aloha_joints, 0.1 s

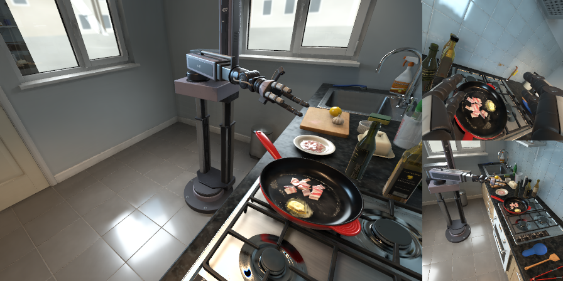R joints -62 19 59 0 -6 57, 421 711 280, 46 88 -11, 77 -34 54, 108, tips 18 -61 147, 18 63 147, -18 63 147, -18 -63 147. Torso joints 889. Camera 1073 855 510, -69 -51 -51, -58 81 -3
[-1.090, 0.019, 0.059, -0.004, -0.106, 0.996, 0.86, 0.018, -0.061, 0.147, 0.018, 0.063, 0.147, -0.018, 0.063, 0.147, -0.018, -0.063, 0.147, 0.889]

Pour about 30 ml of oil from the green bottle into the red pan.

[-1.176, 0.028, 0.068, -0.031, -0.105, 1.230, 0.81, 0.018, -0.060, 0.147, 0.018, 0.062, 0.147, -0.018, 0.062, 0.147, -0.018, -0.062, 0.147, 0.889]
